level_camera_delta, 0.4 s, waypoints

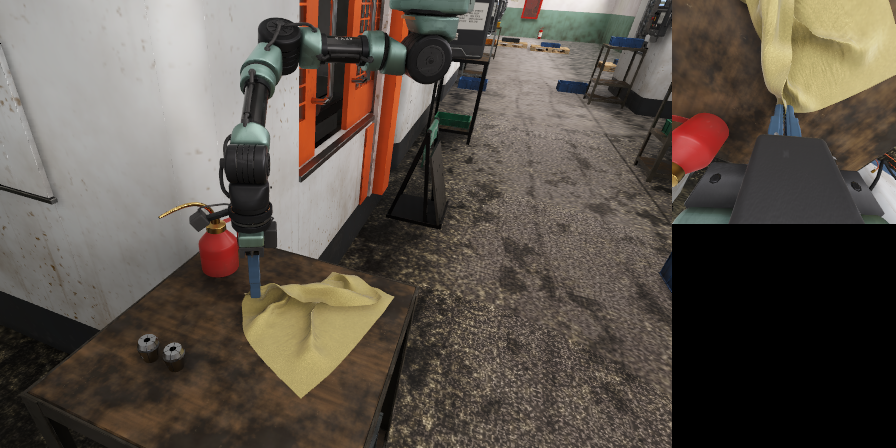R -122 474 557, 0 100 0, 15 0 -99, 2. Camera 1412, 3 51 86, 100 -5 0

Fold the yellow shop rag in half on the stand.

R537462436502470501501
